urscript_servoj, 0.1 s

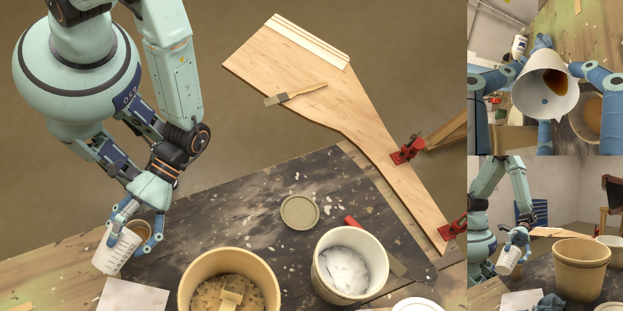R joints 28 34 123 -100 61 -15, 284 -422 919, -16 -92 -36, 6 36 -93, 62, tips 0 -38 146, 34 20 146, -34 19 147. Torso joints 241. Camera 586 -635 1832, -16 46 -87, 92 39 3
servoj([0.4836, 0.5960, 2.1422, -1.7530, 1.0634, -0.2576])
rq_move(144)
set_thumb([0.000, -0.038, 0.146])
set_index([0.034, 0.020, 0.146])
set_middle([-0.034, 0.019, 0.147])
set_torso([0.241])

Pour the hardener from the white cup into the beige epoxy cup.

servoj([0.4667, 0.6243, 2.1416, -1.7641, 1.1220, -0.2207])
rq_move(171)
set_thumb([0.000, -0.032, 0.145])
set_index([0.026, 0.015, 0.144])
set_middle([-0.026, 0.015, 0.144])
